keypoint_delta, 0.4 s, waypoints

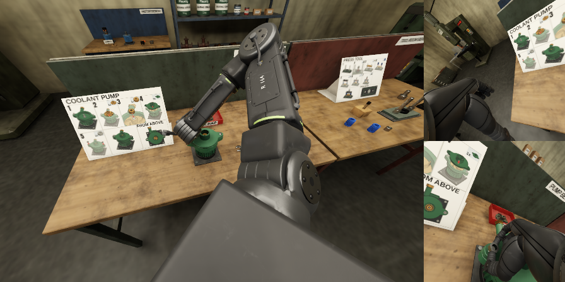R -103 477 442, -16 98 9, 15 -7 99, 6, tips 15 25 90, 15 51 92, 6 38 53, -8 35 48, -18 34 44. L -475 293 120, 0 100 0, 83 0 -56, 81, tips 13 10 103, 18 -89 104, 3 -90 105, -11 -90 102, -24 -88 86. Base. Head -56 48. Camera 598, 0 74 67, 100 0 0

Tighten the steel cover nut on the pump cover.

R500499503506501488494500498t499496500i500503500m500500500r500500500l500500500 L501499500 B500500500 E501500
